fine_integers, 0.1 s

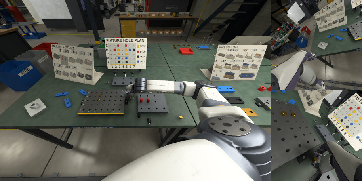R 525 -207 888, 0 0 -100, 100 4 0, 13, tips 15 32 124, 23 60 125, 6 60 126, -9 40 59, -21 40 53. L 412 464 1136, 0 0 -100, -100 0 0, 96, tips 15 12 123, 21 -106 124, 4 -106 125, -13 -107 122, -28 -104 102. Base. Head -28 47. Camera 121 -37 1418, 61 -32 -73, -47 -88 0
52473,-20718,88769,21787,22632,-62,1300,1545,3194,12418,2316,5971,12495,599,6017,12564,-939,3954,5895,-2099,3958,5341,41212,46395,113593,-22211,22218,2,9600,1500,1197,12309,2111,-10565,12424,398,-10619,12530,-1256,-10692,12154,-2816,-10436,10223,0,0,0,-4850,8126

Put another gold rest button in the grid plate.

53030,-19881,91669,21781,22623,-51,16,1554,4043,12195,2330,5664,12458,586,5508,12359,-1039,4054,5695,-2099,4058,5141,41206,46392,113596,-22206,22223,1,9600,1501,1195,12310,2112,-10563,12425,398,-10616,12531,-1256,-10692,12153,-2816,-10435,10223,7,10,-2,-4843,8125
